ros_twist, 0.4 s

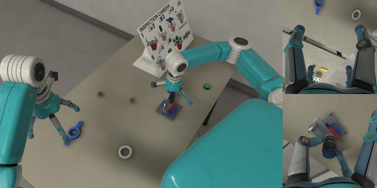R 414 -144 107, 0 0 -100, 35 -94 0, 39, tips 0 -26 123, 95 0 109, 0 26 123, -96 0 109. L 441 336 342, 0 0 -100, 0 -100 0, 126, tips 0 73 123, 73 0 123, 0 -73 123, -73 0 123. Camera 17 344 897, 49 -39 -78, -62 -78 0

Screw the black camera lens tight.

right_twist: {linear: {x: 0.000, y: 0.001, z: 0.000}, angular: {x: 0.00, y: 0.00, z: 0.28}}
right_gripper: {position: 0.039}
right_thumb: {thumb_x: 0.000, thumb_y: 0.000, thumb_z: 0.000}
right_index: {index_x: 0.000, index_y: 0.000, index_z: 0.000}
right_middle: {middle_x: 0.000, middle_y: 0.000, middle_z: 0.000}
right_ring: {ring_x: -0.003, ring_y: 0.000, ring_z: -0.003}
left_twist: {linear: {x: 0.000, y: 0.000, z: 0.000}, angular: {x: 0.00, y: 0.00, z: 0.00}}
left_gripper: {position: 0.126}
left_thumb: {thumb_x: 0.000, thumb_y: 0.000, thumb_z: 0.000}
left_index: {index_x: 0.000, index_y: 0.000, index_z: 0.000}
left_middle: {middle_x: 0.000, middle_y: 0.000, middle_z: 0.000}
left_ring: {ring_x: 0.000, ring_y: 0.000, ring_z: 0.000}
